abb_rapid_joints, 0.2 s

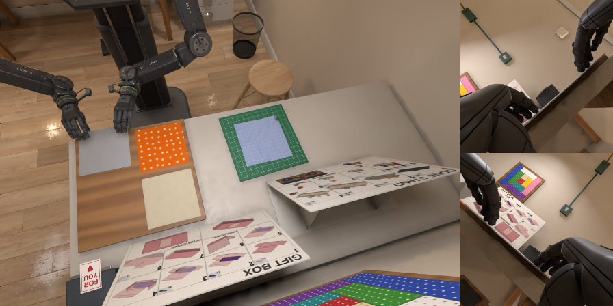R joints 45 57 -113 111 -69 -69 130, 427 -182 840, 72 20 -67, 64 17 75, 69, tips 13 -2 104, 18 79 106, 3 79 106, -10 81 102, -24 81 89. L joints 21 19 -83 98 -66 -64 97, 429 -58 840, 72 -19 -67, -64 17 -75, 68, tips 13 2 104, 17 -79 105, 3 -79 105, -11 -81 103, -24 -81 89. Torso joints 772. Base. Camera 944 160 1633, -37 16 -91, 26 96 6
T_ROB_R: MoveAbsJ [44.6,56.7,-112.9,111.0,-69.0,-69.0,130.0], vmax, fine, tool0;
T_ROB_R: g_MoveTo 68.6;
T_ROB_R: Set_thumb [12.6,-1.9,104.3];
T_ROB_R: Set_index [17.7,79.2,105.8];
T_ROB_R: Set_middle [3.5,79.3,105.8];
T_ROB_R: Set_ring [-10.2,81.1,101.7];
T_ROB_R: Set_little [-23.7,81.1,89.4];
T_ROB_L: MoveAbsJ [20.9,19.2,-83.3,97.8,-65.5,-64.3,96.8], vmax, fine, tool0;
T_ROB_L: g_MoveTo 68.2;
T_ROB_L: Set_thumb [12.7,1.8,104.5];
T_ROB_L: Set_index [17.2,-78.8,105.3];
T_ROB_L: Set_middle [3.4,-79.1,105.4];
T_ROB_L: Set_ring [-10.8,-81.4,102.6];
T_ROB_L: Set_little [-23.8,-81.5,89.2];
Set_torso [771.9];
Set_base [0.0,0.0,0.0];

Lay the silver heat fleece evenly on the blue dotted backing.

T_ROB_R: MoveAbsJ [45.5,57.8,-112.4,112.9,-68.0,-68.1,128.7], vmax, fine, tool0;
T_ROB_R: g_MoveTo 65.5;
T_ROB_R: Set_thumb [12.7,-1.8,104.3];
T_ROB_R: Set_index [17.4,76.5,106.1];
T_ROB_R: Set_middle [3.4,76.2,105.9];
T_ROB_R: Set_ring [-10.1,80.4,102.1];
T_ROB_R: Set_little [-23.3,80.6,89.8];
T_ROB_L: MoveAbsJ [21.1,19.6,-82.8,99.8,-64.4,-64.5,95.0], vmax, fine, tool0;
T_ROB_L: g_MoveTo 66.6;
T_ROB_L: Set_thumb [12.7,1.2,104.5];
T_ROB_L: Set_index [16.9,-77.3,105.5];
T_ROB_L: Set_middle [3.3,-76.8,105.6];
T_ROB_L: Set_ring [-10.7,-81.6,102.6];
T_ROB_L: Set_little [-23.7,-81.6,89.4];
Set_base [-0.2,-0.1,0.0];
